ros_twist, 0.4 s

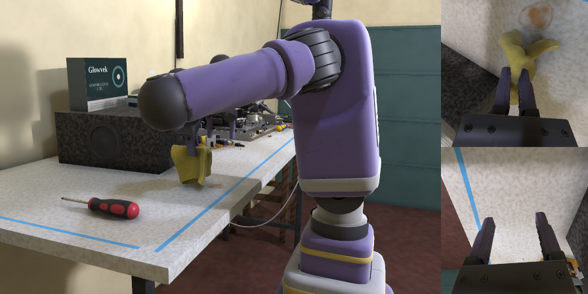R 335 -135 101, 0 0 -100, 99 15 0, 50. L 336 27 94, 8 -49 -87, -14 86 -50, 9. Camera -62 814 298, 38 -90 -22, -92 -39 0

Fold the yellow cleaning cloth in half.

right_twist: {linear: {x: 0.000, y: 0.000, z: 0.000}, angular: {x: 0.00, y: 0.00, z: 0.00}}
right_gripper: {position: 0.050}
left_twist: {linear: {x: -0.005, y: 0.030, z: -0.029}, angular: {x: -0.20, y: -0.04, z: 0.01}}
left_gripper: {position: 0.007}
